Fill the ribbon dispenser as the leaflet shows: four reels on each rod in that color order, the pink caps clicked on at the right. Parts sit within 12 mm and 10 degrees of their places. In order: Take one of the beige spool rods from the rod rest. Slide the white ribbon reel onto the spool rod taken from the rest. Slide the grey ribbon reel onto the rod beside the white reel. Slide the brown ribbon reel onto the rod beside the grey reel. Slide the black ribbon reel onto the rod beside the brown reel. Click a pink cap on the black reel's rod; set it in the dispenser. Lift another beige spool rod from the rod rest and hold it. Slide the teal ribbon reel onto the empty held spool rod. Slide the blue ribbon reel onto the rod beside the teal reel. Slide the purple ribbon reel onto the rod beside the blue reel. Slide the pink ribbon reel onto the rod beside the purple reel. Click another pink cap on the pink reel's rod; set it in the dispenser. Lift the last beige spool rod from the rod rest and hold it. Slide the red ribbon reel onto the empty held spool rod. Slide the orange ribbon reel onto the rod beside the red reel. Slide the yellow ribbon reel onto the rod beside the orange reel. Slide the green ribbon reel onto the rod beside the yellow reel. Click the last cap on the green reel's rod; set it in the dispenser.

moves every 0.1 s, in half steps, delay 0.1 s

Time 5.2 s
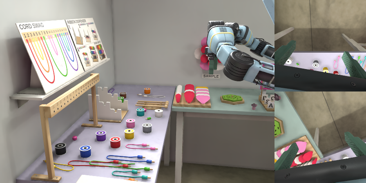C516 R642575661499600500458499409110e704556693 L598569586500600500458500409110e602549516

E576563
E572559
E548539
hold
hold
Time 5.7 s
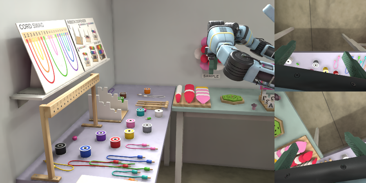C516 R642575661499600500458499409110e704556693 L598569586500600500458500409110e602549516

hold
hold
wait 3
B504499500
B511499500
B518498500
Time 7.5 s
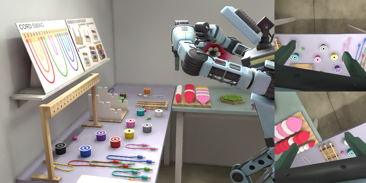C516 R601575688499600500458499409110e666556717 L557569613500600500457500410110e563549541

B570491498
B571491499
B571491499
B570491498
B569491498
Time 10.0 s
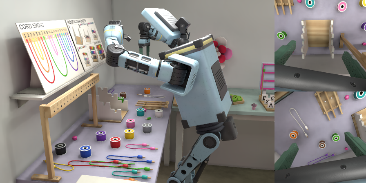C516 R514575746499600500456499410110e577556776 L468569671500600500456500410110e471549602

B497499500
B487496499
B473492499
B459488498
B452486498
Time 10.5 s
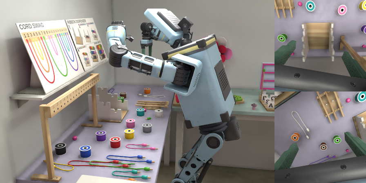C516 R524576745499600500456499410110e588556774 L478570670501600500456501410110e481549600

B452486498
B460488498
B474492498
hold
hold
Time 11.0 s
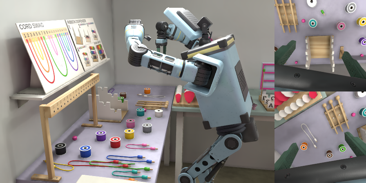C516 R546575742498600500455499411110e607556771 L499569667499600501455500411110e499549598

hold
hold
hold
hold
hold
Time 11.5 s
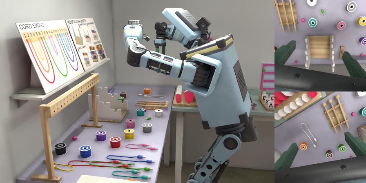C516 R544575742499600500455499410110e607556771 L498569668500600500455500411110e499549598

hold
hold
hold
L512516507500478500460e502490495
L526534516500456500460e504484494
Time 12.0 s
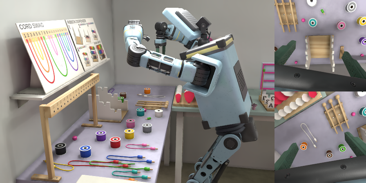C516 R544575742499600500455499410110e607556771 L498569668500600501457501410110e499549598

L533548522500440500460e502494499
L539554525499428498460e501504506
L543558528499424498460
L543556528500424500471
L542560526499424498500
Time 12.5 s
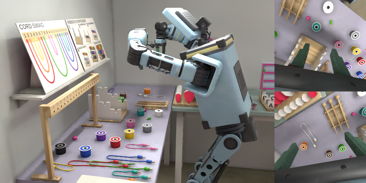C516 R544575742499600500455499410110e607556771 L508583674501600500518499402043e500548600

L540558527499422498500
L541558529500422500500
L543558528500424500500
L545558527499424498500e507510528
L542556526499424498500e508510530
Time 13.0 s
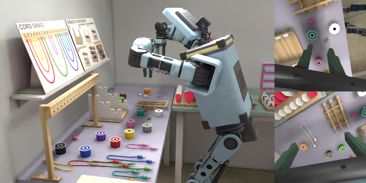C516 R544575742499600500455499410110e607556771 L519600682502600499579498438035e500553607

L542556526500424500500e509512531
L543560528499424498500e511516535
L543556528497422499500
L542558526497422499500
L542558526498424501500
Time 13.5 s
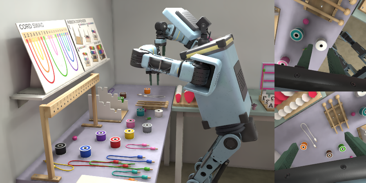C516 R544575742499600500455499410110e607556771 L531616689503600499600497507035e503556616

L542558526498424501500
L543556528497424499500
L543556528497424499500
L540558527497424499500
L542558526497424499500
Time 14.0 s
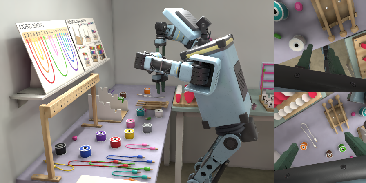C516 R544575742499600500455499410110e607556771 L542632697504600498570498571035e508562627

L539560525498428501500e526524539
L536562523498436501500e527524536
L525564514498456501500
L512558507500478500500
L504538503500492500500
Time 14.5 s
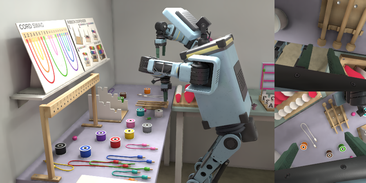C516 R544575742499600500455499410110e607556771 L551649702505600498523500597035e515570636

hold
hold
hold
hold
L503516501500498500500
L507532501500496500500
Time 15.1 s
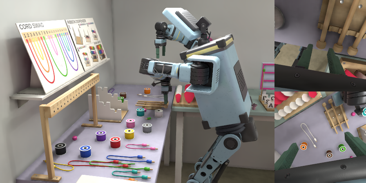C516 R544575742499600500455499410110e607556771 L551652703505600499521500598035e516573637

L505538502
L501534502
L502532499
L502530499
L500520500
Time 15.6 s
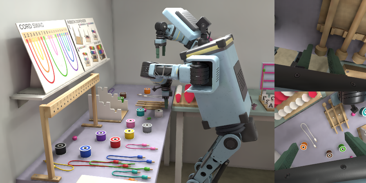C516 R544575742499600500455499410110e607556771 L552662703505600499519500598035e518579639

L500506500502500499465
hold
hold
hold
L500494500
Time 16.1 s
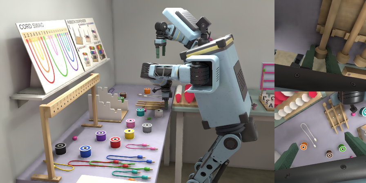C516 R544575742499600500455499410110e607556771 L552663703505600500519499598024e518580639

L500468500
L497438499
L493420495498502501500
L486418485496508504500
L467426461492522511500
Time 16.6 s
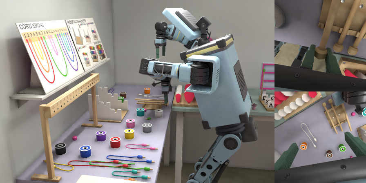C516 R544575742499600500455499410110e607556771 L551649702504600499521500598024e516573637

R500504496500504500472 L446440435488532517500
R497522475500520500500e502492499 L431452420486540521500
R492542453500538500500e500480496 L426462414484544521500
R491560433500556500500e498468492 L425464412485544523500
R490572420500568500500e486476489 L424464415483544524500
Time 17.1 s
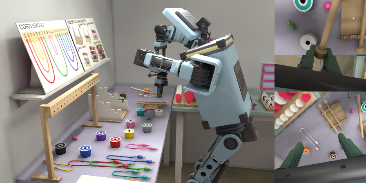C516 R543582735499600500438499421082e607554771 L535635683485598490551517585024e508558626

R490578416500572500500e466494486 L424464415483546524500
R490578416500572500500e453504481 L424464415484546521500e483450430
R490578416500572500500 L424464415485544523500e488448426
R489576414498572501500 L426460418485544523500
R491580415498574501500e437530471 L428464417483544524500
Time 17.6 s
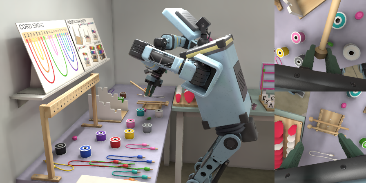C516 R540603712500600501403500477082e597552766 L514625660459590488574541553024e503544607

R490576416500574500500 L426462418483544524500
R489578414500574500500 L426462418485544523500
R489578414500572500500 L430462421486544522500e508474389
R490578416498572501500 L440466434487538520500e508488395
R490576418499572503500 L455474449489528514500e502512405
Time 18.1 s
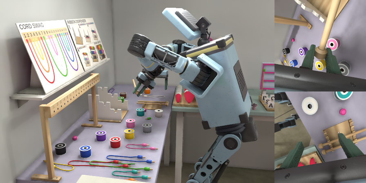C516 R537625689501600500411500545082e579559755 L495614638437578498577562513024e503535580

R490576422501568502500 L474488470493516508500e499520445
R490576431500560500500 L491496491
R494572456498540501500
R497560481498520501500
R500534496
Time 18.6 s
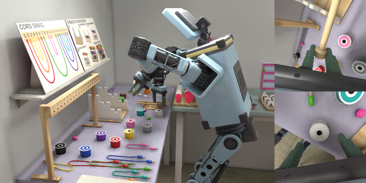C516 R535645672500600500444500583082e565571741 L490612632434575502575566502024e503537567

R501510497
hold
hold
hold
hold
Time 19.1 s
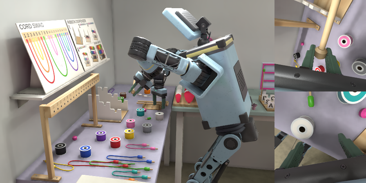C516 R535648671500600500445500583082e564574740 L490612632434575502575566502024e503537567

hold
R500500473
R500502446
R500508437
R501518444
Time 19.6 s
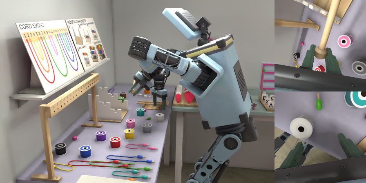C516 R535648664500600500445500583082e561574736 L490612633434575502575566502024e503537567

R502534468 L500500500501500502500
R502548490
R502550499
R502544499500500500460
R499546503504500500460
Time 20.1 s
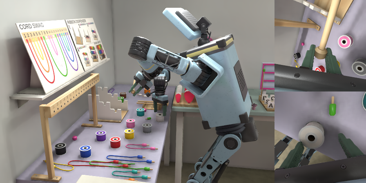C516 R536655657500600497444502583081e558580729 L491612633433574502574567503024e503537567

R495544509508502503460
R490502507503502501510
R492502506502500499500
hold
R503502496
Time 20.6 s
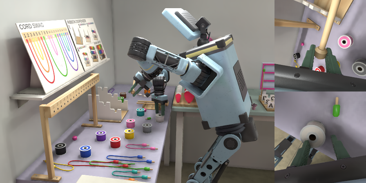C516 R535656656503600493444508582064e559582730 L490612633433574502574567503024e503537567

hold
hold
hold
R501502502501500502503
hold
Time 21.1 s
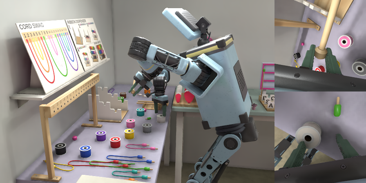C516 R536656655503600494444506582071e559582729 L490612633433574502574567503024e503537567

R500492500
R500472500
R502456495497502508508
R509456487493502521500
R514466479489502532500
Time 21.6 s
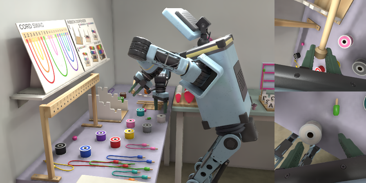C516 R536649654497600493444504583082e559579730 L490612632433574502574567503024e503537567

R515480477486502538500
R511500477486502534500
R504520480490502521500e502520499
R498528487495502509500e499518494
R497518495
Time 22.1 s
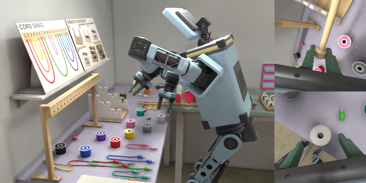C516 R539648649471594483445498584082e560579734 L490612633433574502574567503024e503537567

hold
hold
hold
R494528496
R490554494498498501500
R489562492
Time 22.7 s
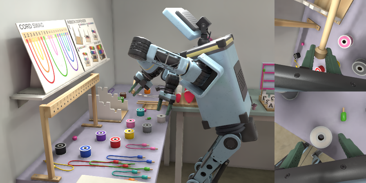C516 R538654648471594483445498584082e560584732 L490612632433574502574567503024e503537567

R488554495500500500460
R494532496500500500460
R499510498500500500460
R500500500500500500460
R500500500500500500490
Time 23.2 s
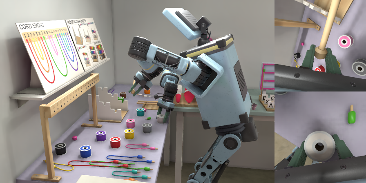C516 R536663647471594482445499583057e561589730 L490612632433574502574567503024e503537567

R500500500500500500490
R501496502500500500490
R506470504e497476508
R511440508499502498500e499456516
R510422520493504495500e511450535
R503418532485508492500e528454557
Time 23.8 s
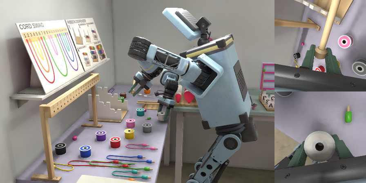C516 R537656648471594482445499584057e561585732 L490612632433574502574567503024e503537567

R488428553471518481500
R471438572455528473500
R461446584446532468500
R458446586446532468500
R455446585446532468500
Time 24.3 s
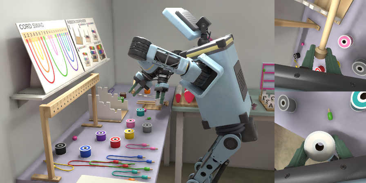C516 R533637663482589457465535587057e578579755 L490612633433574502574567503024e503537567

R454446583446534467500
R454444583446534467500
R453442586446532467500
R453442586446532468500
R452442584446534468500
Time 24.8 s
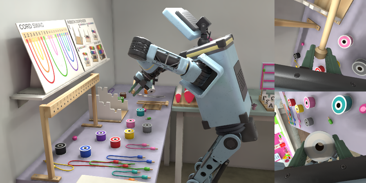C516 R520622687486562422508579561057e596587766 L490612633433574502574567503024e503537567

R456448573450530471500
R460456555456526475500
R474474515471518483500
R489492478485508492500
R497500472494504496500
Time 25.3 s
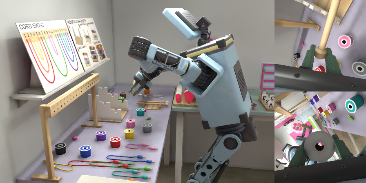C516 R509609703475529408540590518057e599594766 L490612633433574502574567503024e503537567

hold
hold
hold
R488496499498502501500
R477494498496504502500
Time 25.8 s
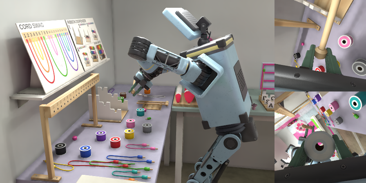C516 R509609700474528408541590516057e599594766 L490612633433574502574567503024e503537567

R467494496496508502500
R460496495496510500500
R462496490494508501500
R465496488495508503500
R474498484496506502500
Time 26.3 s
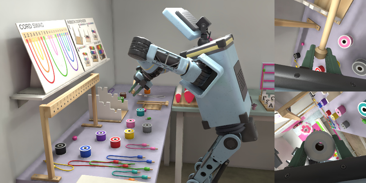C516 R500608699468524408541591509057e594595763 L490612632433574502574567503024e503537567

R483500479497504499500
R490502476
R497502475
R500502473
R500502469
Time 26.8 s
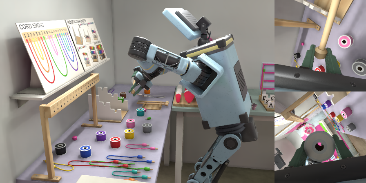C516 R495608693465522409541591506057e590596761 L490612632433574502574567503024e503537567

R497502459
R500504437
R502504419
R501506421
R503506425
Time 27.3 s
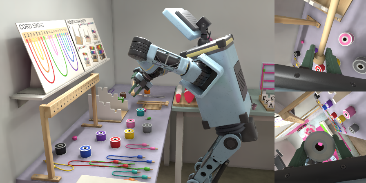C516 R494608684463522410541591505057e588597759 L490613631433575500574567503020e503537566

R501502453
R504500462
R505500473
hold
hold
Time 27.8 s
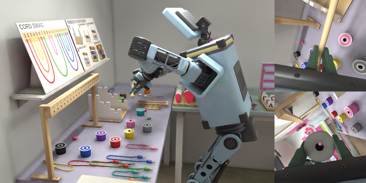C516 R494609676463522410541591506057e585597757 L490613631433574500574567503011e503537566

R506500504
R507498528
R503498552500498500500
R502496564e518488518
R503496561e517488516
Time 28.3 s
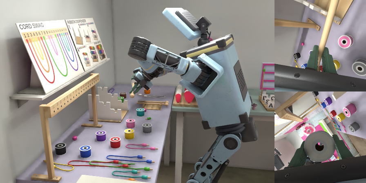C516 R495608683465522409541591506057e587597758 L490612633433574502574567503011e503537567

R502494550
R502496530
hold
hold
hold
L519528493497502490500
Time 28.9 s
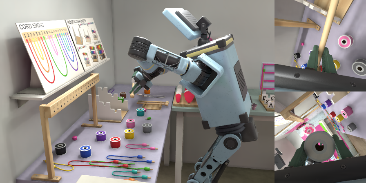C516 R496607692465522409541591506057e590596761 L490612632433574502574567503011e503537567

L539558485495506480500
L552578483493508472500
L560586486491508469500e483536511
L567586496490508467500e480536528
L573582508491508464500e482542536
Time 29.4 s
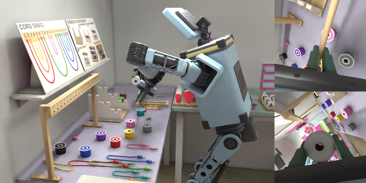C516 R496607692465522409541591506057e590596761 L501628629448586501585552496011e500544568

L577574524489508461500e482544549
L576566541491510460500e486540563
L576560554489510461500
L570536566491510464500
L562526563494508470500
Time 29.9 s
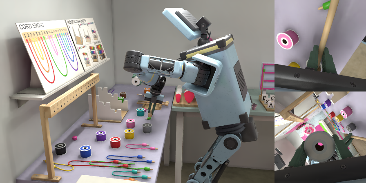C516 R495607692465522409541591506057e590596761 L523648639484599493597515483011e495558588

R500502500 L545520551496506478500
L523532529498502487500
L506548508500500496500e501530520
L500552500
L500544500
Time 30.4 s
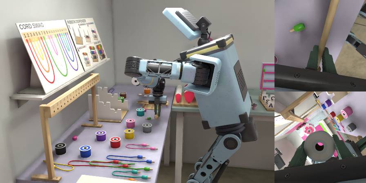C516 R495607692465522409541591506057e590596761 L531656648498600490598500480011e496565596

L500536500
L500526500
L499512498
hold
hold
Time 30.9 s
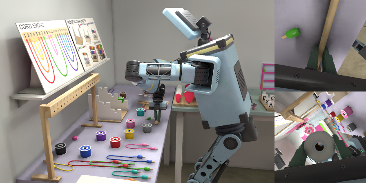C516 R495607692465522409541591506057e590596761 L531665648498600491598500480011e496570598

L500502500498500501526
hold
hold
hold
hold
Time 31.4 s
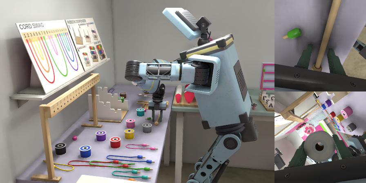C516 R495608692465522409541591506057e590596761 L531665648498600491598501480036e496570598

hold
L501500497
L501478497
L498456496
L495448480498500501500
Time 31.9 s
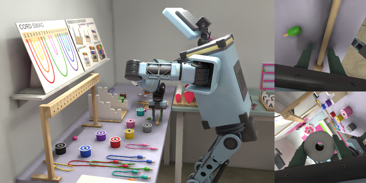C516 R495607692465522409541591506057e590596761 L531660648498600491598500480037e496567597

L491454460496500500500
L489468450496500500500e498468456
L489484452496500500500e498476461
L494494470
L499498489
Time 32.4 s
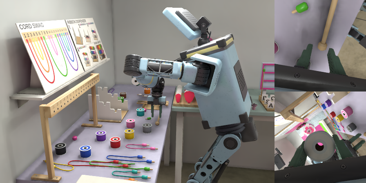C516 R495608692465522409541591506057e590596761 L529653637497599487598500480037e495561588

L499498498498500501500
L500500500
L502504499
L505516491500496500500
L507530483500494500500
